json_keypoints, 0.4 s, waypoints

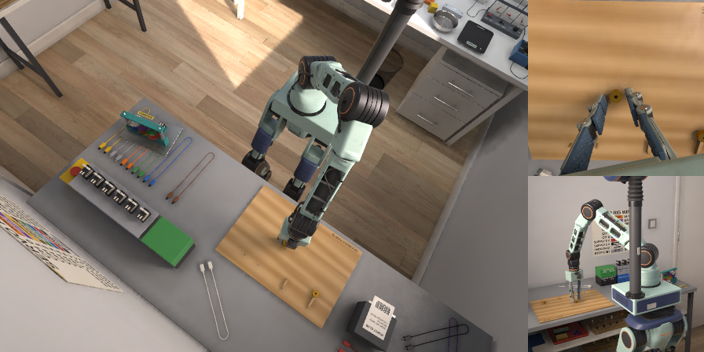R 468 231 44, 0 0 -100, -27 96 0, 36. Base. Camera 781 187 1173, -39 -14 -91, -56 82 11
{"arm": {"points": [467.4, 231.2, 163.9, 474.9, 203.8, 44.0, 460.1, 257.5, 43.7]}, "base": [0.0, 0.0, 0.000]}

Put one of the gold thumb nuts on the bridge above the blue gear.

{"arm": {"points": [466.5, 231.2, 153.8, 474.2, 203.9, 33.9, 459.3, 257.6, 33.6]}, "base": [0.1, 0.0, 0.000]}
